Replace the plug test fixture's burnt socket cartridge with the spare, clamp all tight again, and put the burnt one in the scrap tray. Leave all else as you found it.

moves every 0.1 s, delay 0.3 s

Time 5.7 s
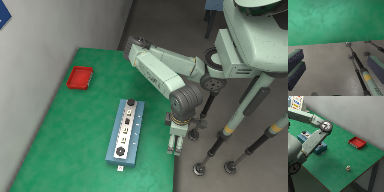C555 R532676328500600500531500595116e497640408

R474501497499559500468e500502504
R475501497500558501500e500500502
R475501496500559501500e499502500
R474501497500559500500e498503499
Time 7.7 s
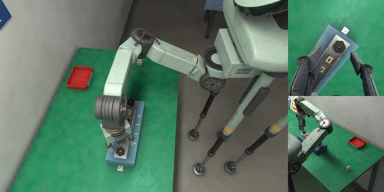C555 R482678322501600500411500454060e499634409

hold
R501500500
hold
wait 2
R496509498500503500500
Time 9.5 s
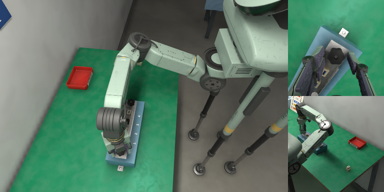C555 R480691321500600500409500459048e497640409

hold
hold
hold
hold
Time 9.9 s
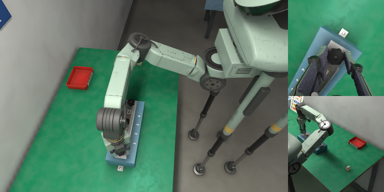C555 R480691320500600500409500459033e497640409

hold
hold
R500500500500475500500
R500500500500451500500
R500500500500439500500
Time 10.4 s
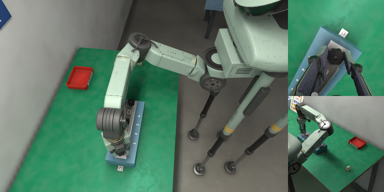C555 R480691320500600500409500459033e497639409

R499500500500440500500e494517498
R499500500500439500500e494517497
R499499500500440500500e496515497
R499500499500438500500e497511498
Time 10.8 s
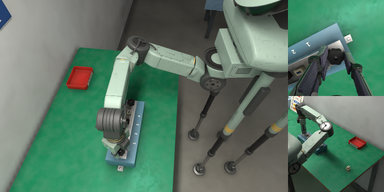C555 R480691320500600500454500411033e495643408

R498500499500438500500e500499499
R498500499499438500500e500497500
R499500499499438500500
R499500498499439500500e501498500
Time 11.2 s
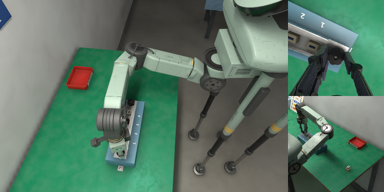C555 R480691321501600500528500404033e493649408

R499500498499438500500e501498500
R499499498499439500500
R499499498499439500500e500499500
R499499498499438500500e501497500
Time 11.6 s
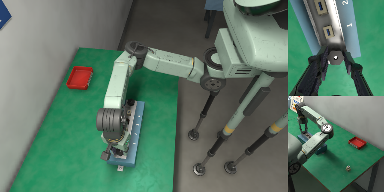C555 R480691321500600501596500471033e494649408

R499500498499438499500
R499499498499438499500e500500500
R500499498499439499500e501496500
R500499498500437500500
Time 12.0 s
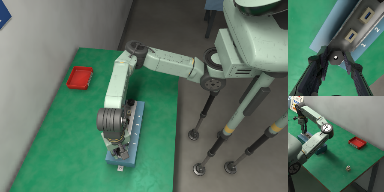C555 R480691321500600501583500556033e494648408

R500499498500438500500e500501498
R500499498500439500500e501497499
R500499498500439500500e499501499
R500499498500438500500e497507498
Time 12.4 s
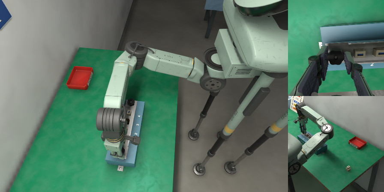C555 R480691321500600500509500600033e494649408

R500499499500443500500
R500499499500464500500
R500499499500485500500
hold
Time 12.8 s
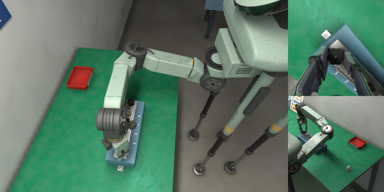C555 R480691320500600500437500578033e493650407

hold
R500499499500502500515
R500499499500507500511
R500500499500527500500
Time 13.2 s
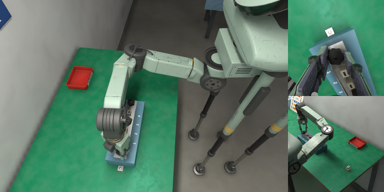C555 R480691320500600500415500553033e493652407

R500501500500547500500
R500501501500559500500
R500500501500561500500
R500500500500561500500
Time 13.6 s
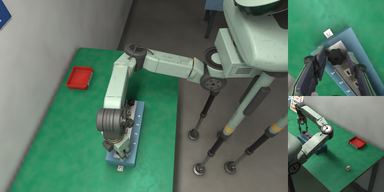C555 R480691320500600500425500566044e493651407

R500500500499561500500
R500500500499561500500
R500500500500560500500
R500500500500561500500
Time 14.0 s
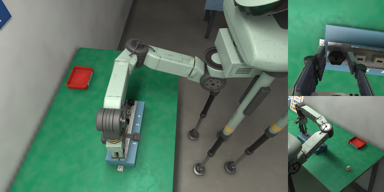C555 R480691320500600501512500599044e494646408

R500499500500561500500e504492501
R500500501500561500500e502497501
R501500499500560500500e501499500
R501500499500560500500e499502500
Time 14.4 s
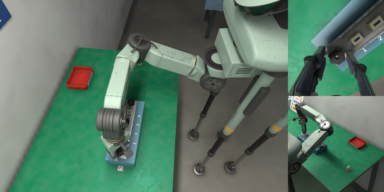C555 R480691320500600500584500555044e496640408

R500500500500561500500e501498501
R499500500500561500500e500501501
R500500500500561500500e500500501
R501501500500561500500e500501501
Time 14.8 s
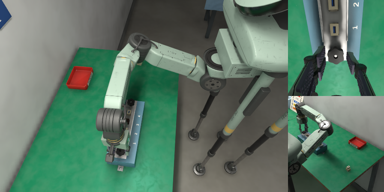C555 R480691320500600500596500471044e497640408

R500500500500561500500e500501501
R500500500500562500500e501497500
R499500500500561500500e500501500
R500500500500561500500e500499500
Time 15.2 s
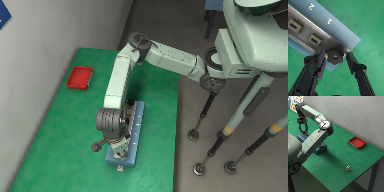C555 R480691320500600500540500408044e497639408

R500500500500561500500e499502499
R500499500501561500500e500500499
R500500500501556500460e502496499
R500500500500537500460
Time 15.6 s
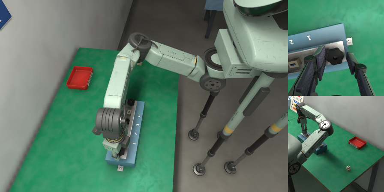C555 R480691320500600500454500411044e497640409

R500500500500517500460
R500500500500505500460
hold
hold
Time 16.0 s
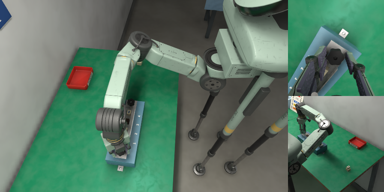C555 R480691320500600500410500456040e497638408

hold
hold
R500500500500475500500
R500500500500450500500
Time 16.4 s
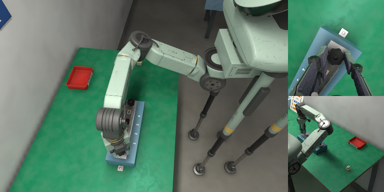C555 R480691320500600500408500460033e498638408

R500500500500439500500
R499500500499439500500
R499500499499439500500
R499500499500440500500e494517498
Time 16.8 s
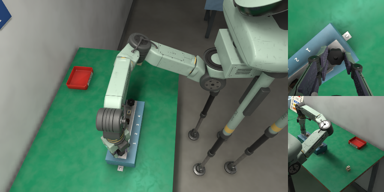C555 R480691320500600500427500432033e497640408

R499500499499439500500
R499500499499440500500
R499500499499439500500e500502500
R499500499499439500500e501498501
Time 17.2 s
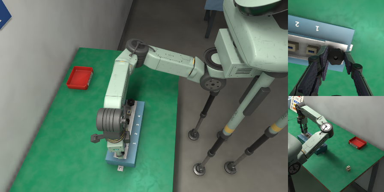C555 R480691321501600501517500401033e494646408

R499500499499439500500
R499500498499438500500e500501500
R499500498499439500500e501498500
R499500498499438499500e499502499
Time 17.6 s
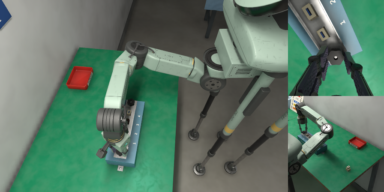C555 R480691321500600501587500451033e494648408

R499500498499439499500e499502499
R499500498499439499500e500497500
R500500498499438500500
R500500498499439500500e499503499
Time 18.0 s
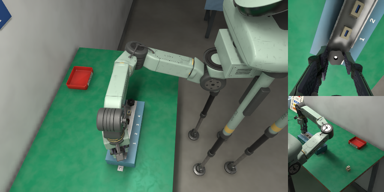C555 R480691321500600501593500535033e494649408

R500500498500438500500e501498499
R500500498500439500500e500499499
R500499498500437499500e499503499
R501499498500437499500e501498499
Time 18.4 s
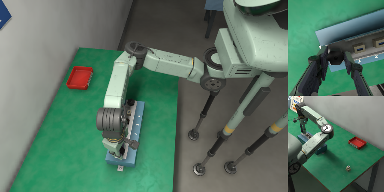C555 R480691321500600500533500594033e493649408

R501499499500439500500e501498499
R501499499499442500500e499504499
R501499499500462500500
R501499499500485500500
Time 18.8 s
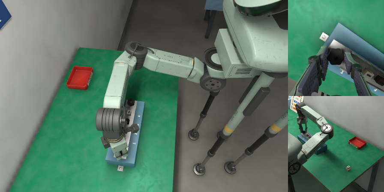C555 R480691321500600501448500585033e494649407

hold
hold
R501499499500502500514
R501499499500507500511
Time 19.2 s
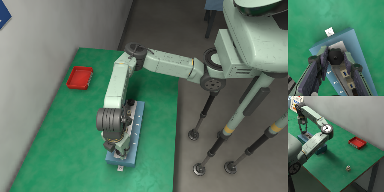C555 R480691320500600500416500554033e493650407

R500500500500526500500
R499501501500547500500
R499501501500559500500
R500500500500561500500
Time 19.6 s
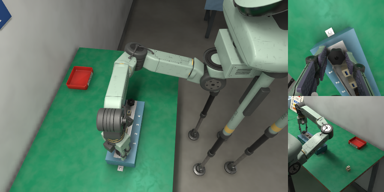C555 R480691320500600500420500560043e493650407

R500500500499561500500
R500500500500561500500
R500499500500562500500
R500499500500560500500
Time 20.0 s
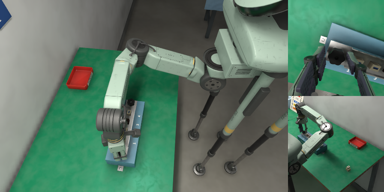C555 R480691320500600501480499598044e495645408

R500500500500561500500e502496502
R500500500500561500500e501498501
R499501500500561500500e498503501
R499500500500560500500e499501501
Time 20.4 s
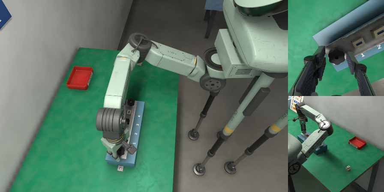C555 R480691320500600501562500578044e497640408

R500501500500560500500e501497501
R500500500500562501500e501500501
R500499500500562501500e501498501
R500500500500561500500e499504500
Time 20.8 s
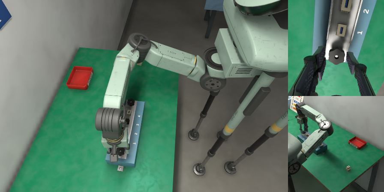C555 R480691320501600500600499503044e496640408

R500500500500560500500
R500501500500561500500e501498500
R500499500500561500500e499501501
R500500501500561500500e500500501
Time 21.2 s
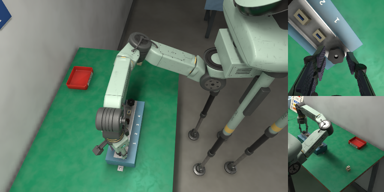C555 R480691320500600500558500418044e497639408

R500501500500561500500e499503500
R501500500500560500500e500500500
R501500499500561500500e500499499
R500500500500556500460e500500499
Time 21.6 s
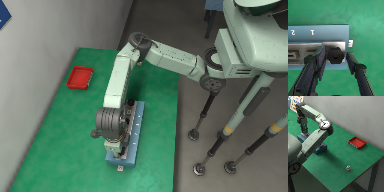C555 R480691321500600500475500403044e497639409

R500500500500538500460e499502499
R500500500500517500460
R500500500500505500463
R500500499500501500500
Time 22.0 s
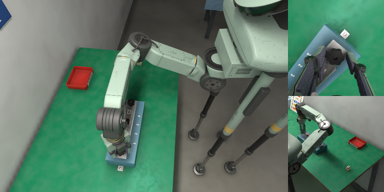C555 R480691320500600500412500453040e497639409

hold
hold
hold
hold
